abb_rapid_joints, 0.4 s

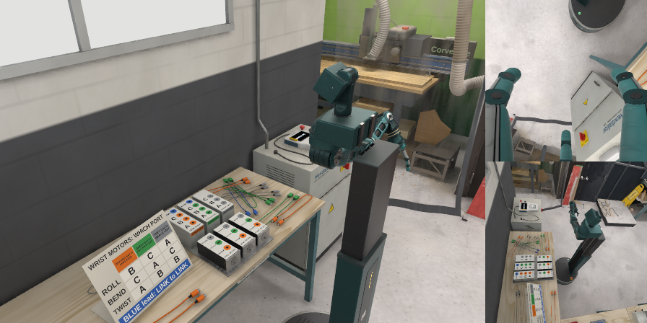R joints 92 64 50 -42 -107 -107, -7 -576 309, 0 0 -100, 100 0 0, 148, tips 0 -84 153, 73 42 153, -73 42 153. Torso joints 767. Base. Camera -499 1180 1252, 57 -67 -48, -77 -64 -2
MoveAbsJ [91.7,64.5,49.6,-42.3,-107.1,-107.2], vmax, fine, tool0;
g_MoveTo 147.8;
Set_thumb [0.0,-84.1,152.5];
Set_index [72.7,42.0,152.6];
Set_middle [-72.7,42.0,152.6];
Set_torso [766.6];
Set_base [0.0,0.0,0.0];

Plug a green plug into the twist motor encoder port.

MoveAbsJ [91.9,64.4,49.6,-42.2,-107.0,-107.3], vmax, fine, tool0;
Set_base [0.0,0.0,1.1];
